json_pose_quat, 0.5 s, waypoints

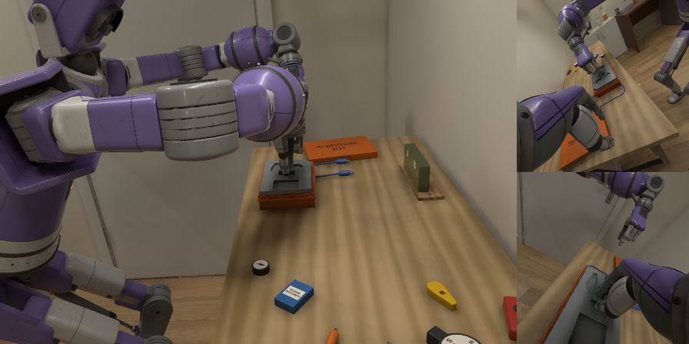R 502 -53 59, -4 6 -100, 35 94 4, 4, tips 15 34 124, 23 52 125, 7 53 125, -11 43 56. L 585 190 92, 0 0 -100, 15 99 0, 22, tips 16 -21 125, 15 -72 126, 7 -43 74, -10 -40 66. Base. Camera 307 -918 451, 14 90 -41, 97 -20 -11
{"right": {"position": [0.502, -0.053, 0.059], "rotation": [0.025, -0.177, -0.984, -0.026], "gripper": 0.004, "thumb": [0.015, 0.034, 0.124], "index": [0.023, 0.052, 0.125], "middle": [0.007, 0.053, 0.125], "ring": [-0.011, 0.043, 0.056]}, "left": {"position": [0.585, 0.190, 0.092], "rotation": [0.000, -0.077, -0.997, 0.001], "gripper": 0.022, "thumb": [0.016, -0.021, 0.125], "index": [0.015, -0.072, 0.126], "middle": [0.007, -0.043, 0.074], "ring": [-0.010, -0.040, 0.066]}, "base": [0.000, 0.000, 0.000]}

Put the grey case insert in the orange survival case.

{"right": {"position": [0.502, -0.054, 0.055], "gripper": 0.000, "thumb": [0.021, 0.074, 0.103], "index": [0.019, 0.031, 0.114], "middle": [0.005, 0.036, 0.114]}, "left": {"thumb": [0.015, -0.021, 0.125], "index": [0.015, -0.071, 0.126]}}
